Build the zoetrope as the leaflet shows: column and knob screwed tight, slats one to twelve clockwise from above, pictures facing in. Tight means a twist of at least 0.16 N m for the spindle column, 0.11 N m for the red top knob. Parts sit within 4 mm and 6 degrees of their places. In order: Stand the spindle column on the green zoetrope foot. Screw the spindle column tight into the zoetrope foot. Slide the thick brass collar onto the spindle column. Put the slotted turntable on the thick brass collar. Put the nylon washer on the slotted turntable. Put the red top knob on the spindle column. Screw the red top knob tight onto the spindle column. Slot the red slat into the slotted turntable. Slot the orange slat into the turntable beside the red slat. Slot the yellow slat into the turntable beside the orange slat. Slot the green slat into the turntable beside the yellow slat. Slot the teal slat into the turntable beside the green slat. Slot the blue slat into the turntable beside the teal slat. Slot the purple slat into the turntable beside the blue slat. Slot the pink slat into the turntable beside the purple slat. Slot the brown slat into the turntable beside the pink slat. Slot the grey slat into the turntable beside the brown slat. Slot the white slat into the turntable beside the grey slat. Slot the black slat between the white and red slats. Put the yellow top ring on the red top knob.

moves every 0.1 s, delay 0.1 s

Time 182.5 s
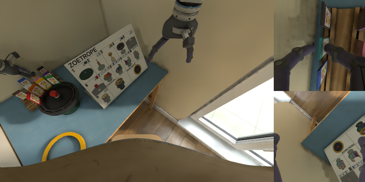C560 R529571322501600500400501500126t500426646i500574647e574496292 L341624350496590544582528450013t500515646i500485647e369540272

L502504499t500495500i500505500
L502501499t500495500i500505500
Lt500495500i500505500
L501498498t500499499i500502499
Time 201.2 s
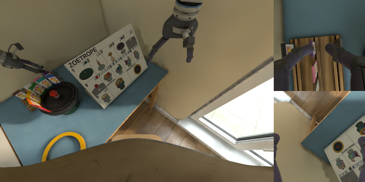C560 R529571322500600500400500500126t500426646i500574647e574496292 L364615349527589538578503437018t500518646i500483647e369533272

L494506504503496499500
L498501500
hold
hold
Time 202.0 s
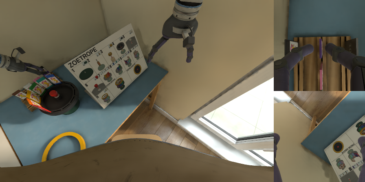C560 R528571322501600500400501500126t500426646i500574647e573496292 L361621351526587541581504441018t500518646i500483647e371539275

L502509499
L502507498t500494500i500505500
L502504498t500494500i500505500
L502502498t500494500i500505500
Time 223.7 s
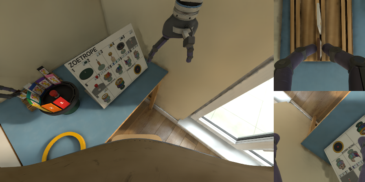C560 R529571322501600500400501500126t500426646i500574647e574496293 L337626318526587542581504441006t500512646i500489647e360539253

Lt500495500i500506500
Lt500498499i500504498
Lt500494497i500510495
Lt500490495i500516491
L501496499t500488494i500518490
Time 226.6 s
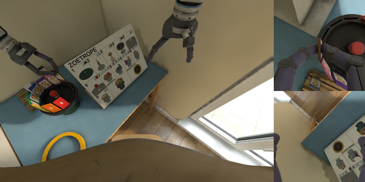C560 R528571322500600500400500500126t500426646i500574647e573496292 L402598330549587494482504402000t500508645i500493646e377519280

L501499499
hold
hold
L501499497501500500500
L501500496
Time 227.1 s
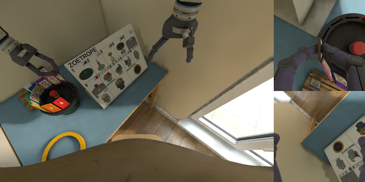C560 R528571322501600500400501500126t500426646i500574647e573496292 L401599331549587495483504402000t500508645i500493646e376520279

L502501497501500500500
L502502498
L501503498
L501504498
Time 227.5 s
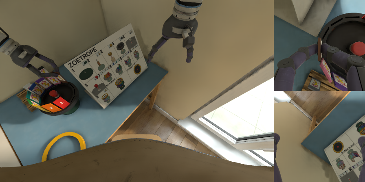C560 R528571322501600500400501500126t500426646i500574647e573496292 L402600330549587496483505402000t500508645i500493646e375521278

L501504498
L501504498
L501504499
L502503499
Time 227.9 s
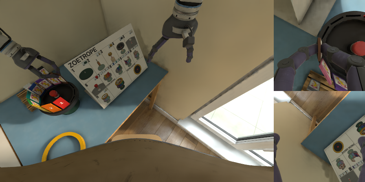C560 R528571322501600500400501500126t500426646i500574647e573496292 L401603330549587496483505402000t500508645i500493646e375523278

L502503499
L502503498
L501502498
hold
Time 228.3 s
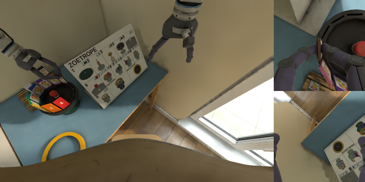C560 R528571322501600500400501500126t500426646i500574647e573496292 L402605330549587496483505402000t500508645i500493646e375524279

hold
hold
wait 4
L497499499500494500500
L492498498500488500500
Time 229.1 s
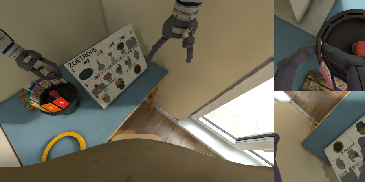C560 R528571322501600500400501500126t500426646i500574647e573496292 L402605330549587496483505402000t500508645i500493646e375524279

L489498497500484500500
L489498498500483500500
L489498498500482500500
L488498497500482500500
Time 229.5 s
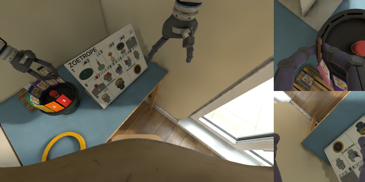C560 R528571322501600500400501500126t500426646i500574647e573496292 L397605330549587506503505400000t500508645i500493646e369526272

L488498495500482500500
L489499494500482500500t500491496i500513494
L491499495501484500500t500497499i500505498
L494498496501487500500t500501500i500499500
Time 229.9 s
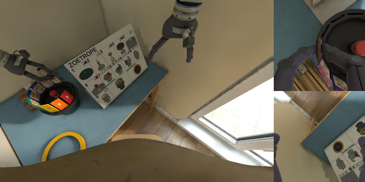C560 R528571322500600500400500500126t500426646i500574647e573496292 L392605329546587518529505404000t500508645i500493646e363529262

L497498497500493500500t500503500i500497500
Lt500505500i500495500
Lt500509500i500491500
Lt500506500i500493500
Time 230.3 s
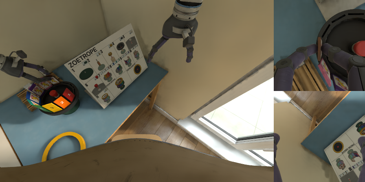C560 R528571322500600500400500500126t500426646i500574647e573496293 L390605329543587524540505409005t500512646i500490647e361530258

hold
hold
hold
hold
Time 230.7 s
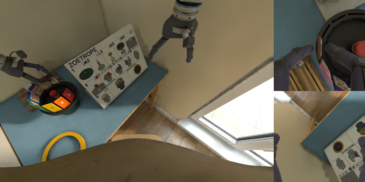C560 R528571322501600500400501500126t500426646i500574647e573496293 L390605329543587524540505409018t500518646i500483647e361530258

hold
hold
hold
hold
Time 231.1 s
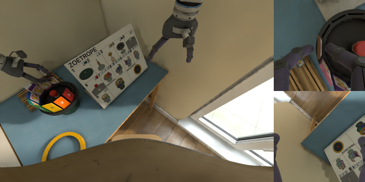C560 R528571322501600500400501500126t500426646i500574647e573496292 L390605329543587524540505409018t500518646i500483647e361530258

L501486498
L501474499500499501500
L498466502499496502500
L494467506498492504500
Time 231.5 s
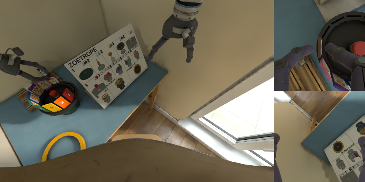C560 R528571322501600500400501500126t500426646i500574647e573496292 L390600328543587524541505409018t500518646i500483647e361529257

L488483511495486508500
L483502516492479511500
L478521522489474513500e520493537
L475535525488472514500e527499546
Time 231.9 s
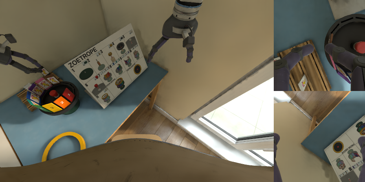C560 R528571322501600500400501500126t500426646i500574647e573496293 L384593333529592525557504418018t500518646i500483647e364524262

L481542520491478511500e526509541
L489544511494486507500e520516530
L494538503
L498526499500498502500
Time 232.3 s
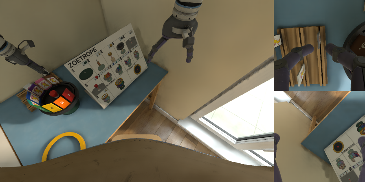C560 R528571322501600500400501500126t500426646i500574647e573496292 L376610341509598517579504439018t500518646i500483647e373527276

L500513498
hold
hold
hold
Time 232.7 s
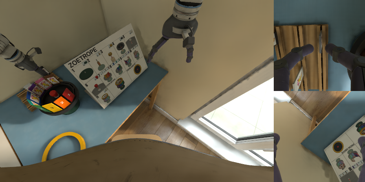C560 R528571322501600500400501500126t500426646i500574647e573496292 L375618341507598517580505440018t500518646i500483647e374530278

L501506499
L501513498500499500500
L502514498
L502510499t500496500i500505500
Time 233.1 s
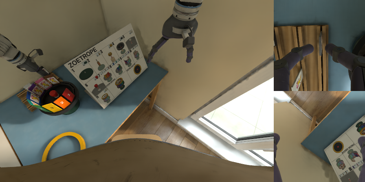C560 R528571322501600500400501500126t500426646i500574647e573496292 L375621341507598517580505441018t500518646i500483647e374532279

L501508499
L500506498t500496500i500505500
L500504498t500496500i500506500
Lt500496500i500505500
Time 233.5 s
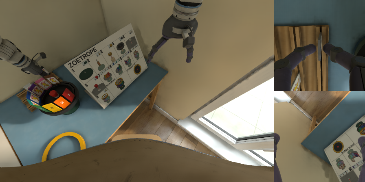C560 R528571322501600500400501500126t500426646i500574647e573496292 L375625341507598517580504441010t500514646i500487647e374535279

Lt500496501i500506500
Lt500496500i500505499
Lt500499500i500502499
Lt500495497i500509496
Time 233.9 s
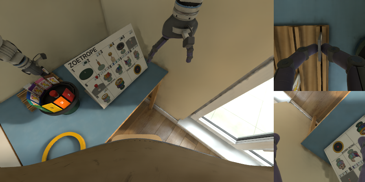C560 R528571322501600500400501500126t500426646i500574647e573496292 L375626341507598517580505441001t500510647i500492647e374535279

L502497499t500491495i500515492
L502486498t500489494i500518491
L503472498500501500500
L508458499500506500500t500489495
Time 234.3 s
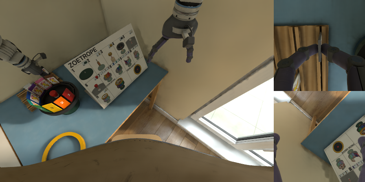C560 R528571322501600500400501500126t500426646i500574647e573496292 L375624341507598517580505441000t500509645i500493646e374534279

L515449500500512500500
L526448500499524500500
L536455500499535500500
L543460502499542500500e523471516
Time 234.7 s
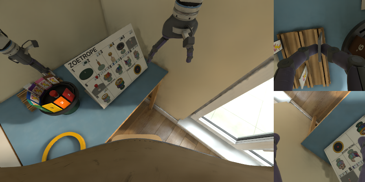C560 R528571322501600500400501500126t500426646i500574647e573496292 L381605342510598516568505427000t500509645i500493646e374525278

L545464502499543500500
L537468494499539500500
L527475484500533500500
L515484474500526500500e498483491
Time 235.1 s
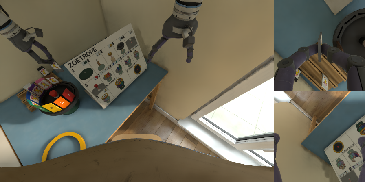C560 R528571322500600500400500500126t500426646i500574647e573496292 L397591342517598507517505401000t500509645i500493646e382514282

L507494470499519500500
L504511476499512499500
L504526487499506499500
L503529494499503500500
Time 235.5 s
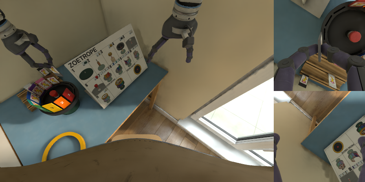C560 R528571322501600500400501500126t500426646i500574647e573496293 L401589332518598503487505401000t500509645i500493646e378510278

L501523497500501500500
L501512498
hold
hold
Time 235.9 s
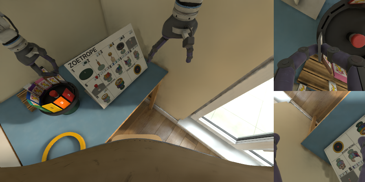C560 R528571322501600500400501500126t500426646i500574647e573496292 L401599330518598501484504401000t500509645i500493646e377516278

hold
hold
L500499498501499500500
L500499497502498499500
L500500498
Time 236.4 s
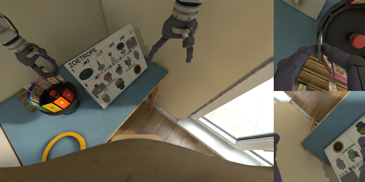C560 R528571322501600500400501500126t500426646i500574647e573496292 L401599330519598502485505401000t500509645i500493646e376516277

L500502498
L500504499
L501504499
L501503499
